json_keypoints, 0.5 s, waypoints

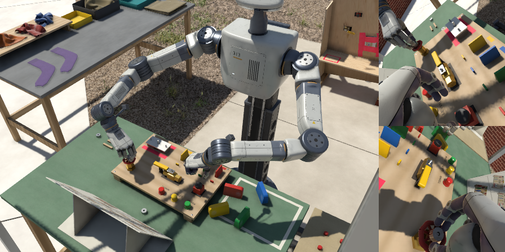R 605 -296 961, 0 0 -100, 16 99 0, 24, tips 15 27 124, 24 67 125, 6 66 125, -10 40 66, -21 39 59. L 550 30 992, 0 -1 -100, 0 100 -1, 41, tips 15 -19 124, 24 -75 126, 7 -74 125, -10 -40 66, -22 -39 60. Base. Camera 1294 532 2013, -61 -44 -65, -57 82 -3
{"right": {"points": [604.9, -295.6, 1081.4, 601.7, -317.8, 961.5, 608.7, -273.9, 961.4], "thumb": [14.9, 27.0, 124.1], "index": [23.8, 66.6, 124.8], "middle": [6.5, 66.4, 125.2], "ring": [-10.0, 40.4, 65.8], "little": [-21.2, 39.2, 59.4]}, "left": {"points": [550.4, 30.6, 1111.9, 550.4, 60.2, 991.7, 550.4, -0.5, 992.1], "thumb": [15.2, -18.8, 124.5], "index": [23.6, -74.6, 125.5], "middle": [6.5, -74.4, 125.4], "ring": [-10.1, -40.3, 65.8], "little": [-21.6, -38.7, 59.9]}, "base": [0.0, 0.0, 0.000]}

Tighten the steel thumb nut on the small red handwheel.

{"right": {"points": [607.0, -294.7, 1079.4, 620.9, -312.0, 959.4, 592.8, -277.5, 959.4], "thumb": [14.1, 27.5, 124.2], "middle": [6.5, 66.4, 125.1], "ring": [-10.0, 40.2, 64.9], "little": [-20.6, 39.3, 59.8]}, "left": {"points": [549.1, 31.7, 1111.3, 549.9, 60.6, 991.0, 549.6, -0.2, 991.7], "thumb": [15.3, -18.5, 124.5], "index": [23.5, -74.6, 125.5], "middle": [6.5, -74.5, 125.4], "ring": [-10.1, -40.4, 65.6], "little": [-21.4, -38.7, 59.9]}}
